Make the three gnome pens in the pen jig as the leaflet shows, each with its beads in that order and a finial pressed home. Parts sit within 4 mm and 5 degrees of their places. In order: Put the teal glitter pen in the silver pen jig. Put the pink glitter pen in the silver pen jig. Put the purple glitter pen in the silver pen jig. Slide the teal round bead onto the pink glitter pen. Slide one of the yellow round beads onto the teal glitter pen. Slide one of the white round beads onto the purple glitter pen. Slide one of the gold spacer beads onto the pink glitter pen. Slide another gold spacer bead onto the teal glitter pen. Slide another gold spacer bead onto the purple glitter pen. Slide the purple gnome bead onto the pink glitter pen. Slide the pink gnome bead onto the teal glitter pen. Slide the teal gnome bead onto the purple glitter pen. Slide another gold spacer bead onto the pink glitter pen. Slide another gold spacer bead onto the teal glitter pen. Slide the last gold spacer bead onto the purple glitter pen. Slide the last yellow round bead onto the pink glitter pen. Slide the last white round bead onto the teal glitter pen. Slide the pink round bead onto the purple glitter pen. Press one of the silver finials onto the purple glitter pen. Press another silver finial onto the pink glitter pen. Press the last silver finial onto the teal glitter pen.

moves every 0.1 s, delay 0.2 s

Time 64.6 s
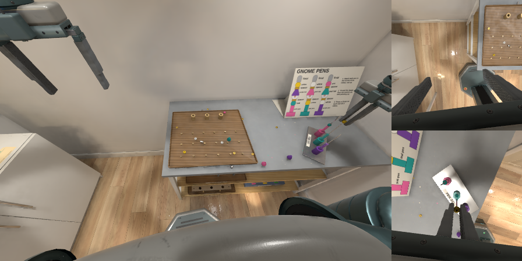C551 R669612348499600500523500403014e661549263 L416554329500600500598500518128e353517281

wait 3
R498498499
hold
R498498499
hold
hold
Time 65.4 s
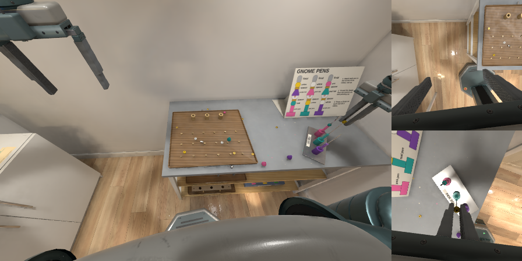C551 R669612348500600500523500403014e661549264 L416554329500600500598500518128e353517281

R498500499
R498501498
R498504498
R499506498
R499508498
R500509499
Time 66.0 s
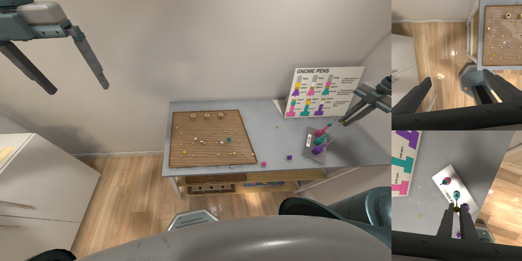C551 R668614348500600500523500403014e661549263 L416554329500600500598500518128e353517281

R500515499
R499522500
R499527499
R499528500
R499528499
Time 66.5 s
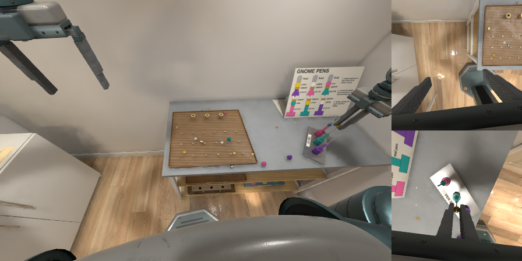C551 R668623348500600499523500403014e661549264 L416554329500600500598500518128e353517281

R498527499
R499521498
R499513499
hold
hold
